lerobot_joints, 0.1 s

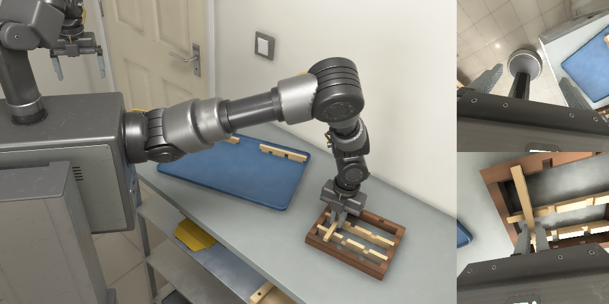R joints 31 121 -97 104 -25 14 -59, 59 -716 43, 0 0 -100, -67 -74 -1, 11. L joints 144 -6 -122 93 -47 51 -165, 457 -22 340, 0 0 -100, 0 -100 0, 110. Torso joints 783. Base. Camera -700 -297 938, 77 -11 -62, -13 -99 1
{"right_j1.pos": 31.0, "right_j2.pos": 121.4, "right_j3.pos": -97.4, "right_j4.pos": 103.9, "right_j5.pos": -25.2, "right_j6.pos": 14.4, "right_j7.pos": -58.8, "right_grip.pos": 10, "left_j1.pos": 144.2, "left_j2.pos": -6.1, "left_j3.pos": -121.5, "left_j4.pos": 93.4, "left_j5.pos": -46.8, "left_j6.pos": 51.5, "left_j7.pos": -165.4, "left_grip.pos": 100, "t1.pos": 782.9, "forward.pos": 0.0, "left.pos": 0.0, "turn_left.pos": 0.0}

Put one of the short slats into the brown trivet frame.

{"right_j1.pos": 31.1, "right_j2.pos": 121.1, "right_j3.pos": -97.6, "right_j4.pos": 103.6, "right_j5.pos": -25.0, "right_j6.pos": 14.3, "right_j7.pos": -58.8, "right_grip.pos": 0, "left_j1.pos": 144.2, "left_j2.pos": -6.1, "left_j3.pos": -121.5, "left_j4.pos": 93.4, "left_j5.pos": -46.8, "left_j6.pos": 51.5, "left_j7.pos": -165.4, "left_grip.pos": 100, "t1.pos": 783.0, "forward.pos": 0.1, "left.pos": 0.0, "turn_left.pos": 0.0}
